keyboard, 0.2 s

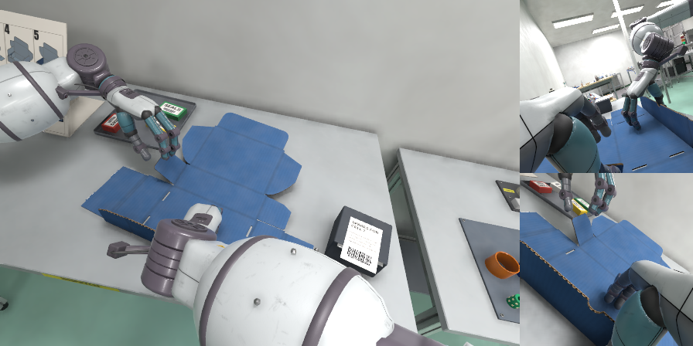R -58 577 285, 1 100 2, 19 -2 98, 80, tips 21 7 153, 30 108 154, 6 107 154. L -194 501 489, 35 84 -41, -84 48 26, 49, tips 21 -24 153, 30 -92 155, 6 -93 154. Base. Camera 599, 9 74 67, 99 -13 0

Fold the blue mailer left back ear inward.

R> z3 index 0 1 0 middle 0 1 0 L> d5 w12 q2 j1 x7 thumb 0 -3 -1 index 0 2 -1
